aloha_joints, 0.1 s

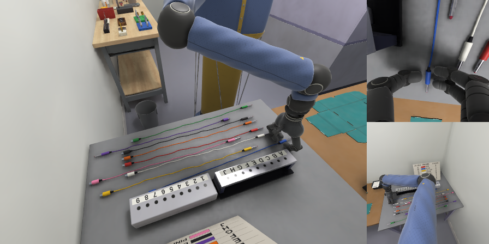R joints 80 -3 -106 83 -66 -3 -39, 636 287 11, -9 14 -99, -83 -56 -1, 21, tips 0 -23 159, 15 21 160, -15 21 160. Torso joints 794. Base. Camera 1154 -40 652, -66 -17 -73, -19 98 -5
[1.391, -0.050, -1.843, 1.447, -1.151, -0.050, -0.672, 0.14, 0.000, -0.023, 0.159, 0.015, 0.021, 0.160, -0.015, 0.021, 0.160, 0.794, 0.000, 0.000, 0.000]

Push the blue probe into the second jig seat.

[1.384, -0.051, -1.849, 1.441, -1.144, -0.057, -0.677, 0.14, 0.000, -0.023, 0.159, 0.015, 0.021, 0.161, -0.015, 0.021, 0.161, 0.794, 0.000, 0.000, 0.000]
